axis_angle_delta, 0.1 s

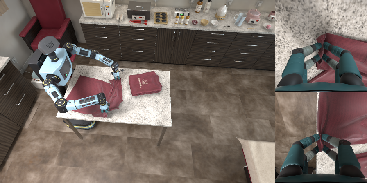R 546 -331 183, 0 1 -100, -6 100 1, 1, tips 19 -9 129, 19 8 129, -19 8 129, -19 -7 129. L 555 174 26, 0 0 -100, 43 -91 0, 1, tips 19 11 129, 19 -6 127, -19 -8 128, -19 9 128. Base. Camera 889 -1010 1540, -4 56 -83, 100 9 1

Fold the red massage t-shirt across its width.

right position: 0.0 -0.2 0.2; rotation: 1.00 0.01 -0.02 11.7; gripper: 0.0; thumb: 0.0 1.7 -0.9; index: 0.0 -2.6 -1.6; middle: 0.0 -2.7 -1.7; ring: 0.0 2.6 -1.7
left position: 0.0 0.0 0.0; gripper: 0.0; thumb: 0.0 -1.6 -0.8; index: 0.0 2.2 -1.3; middle: 0.0 2.5 -1.5; ring: 0.0 -2.5 -1.5
base: 0.0 0.0 0.0
